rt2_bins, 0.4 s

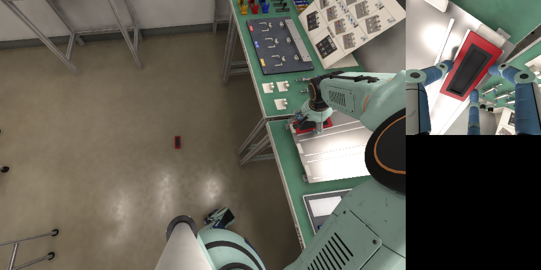R 534 295 902, 37 -16 -92, 39 92 0, 63, tips 0 -46 147, 30 19 145, -30 19 145. Base. Head 60 69. Camera 1 259 1504, 18 31 -93, 86 -50 0

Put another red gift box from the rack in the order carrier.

0 127 128 131 128 128 128 170 128 128 128 128 128 128 128 128 128 128 128 128 128 128
